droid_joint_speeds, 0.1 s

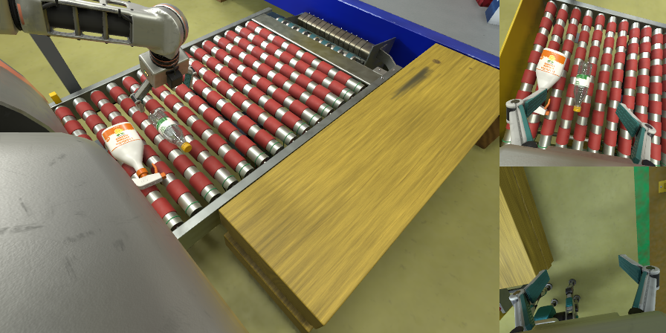R joints 126 54 -75 85 137 -133 80, 705 -426 413, 0 0 -100, 0 -100 0, 144. L joints 73 88 -58 109 88 -97 147, 511 676 206, 0 42 -91, 100 0 0, 144. Torso joints 74. Camera 280 54 725, 39 43 -81, 74 -67 0

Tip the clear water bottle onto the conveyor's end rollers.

done
